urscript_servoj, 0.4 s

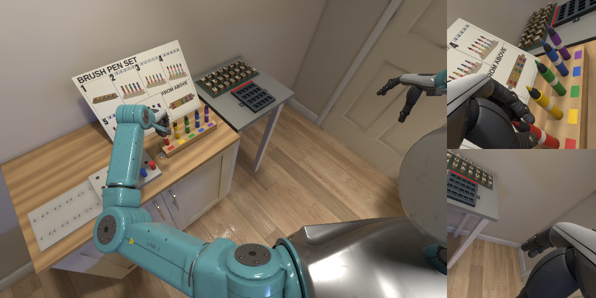R joints 70 49 -26 116 59 -110 39, 484 -296 302, 0 0 -100, 100 0 0, 96, tips 15 -12 123, 21 106 124, 4 106 125. L joints 46 56 -23 82 65 -68 -4, 567 443 120, 3 -3 -100, -98 18 -3, 10, tips 14 -33 124, 24 -57 126, 5 -59 125. Torso joints 340. Base. Camera 53 309 742, 56 -11 -82, -10 -99 6
servoj([1.2149, 0.8629, -0.4596, 2.0286, 1.0376, -1.9242, 0.6866]) # right
rq_move(0) # right
set_thumb([0.015, -0.012, 0.123]) # right
set_index([0.021, 0.106, 0.124]) # right
set_middle([0.004, 0.106, 0.125]) # right
servoj([0.7993, 0.9861, -0.4022, 1.4326, 1.1408, -1.1787, -0.0758]) # left
rq_move(229) # left
set_thumb([0.014, -0.033, 0.124]) # left
set_index([0.024, -0.057, 0.126]) # left
set_middle([0.005, -0.059, 0.125]) # left
set_torso([0.340])
set_base([0.000, 0.000, 0.0000])

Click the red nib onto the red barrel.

servoj([0.8070, 0.9878, -0.4012, 1.4368, 1.1416, -1.1888, -0.0718]) # left
rq_move(255) # left
set_thumb([0.017, -0.046, 0.120]) # left
set_index([0.022, -0.049, 0.123]) # left
set_middle([0.006, -0.053, 0.123]) # left
set_base([0.000, 0.000, -0.0001])
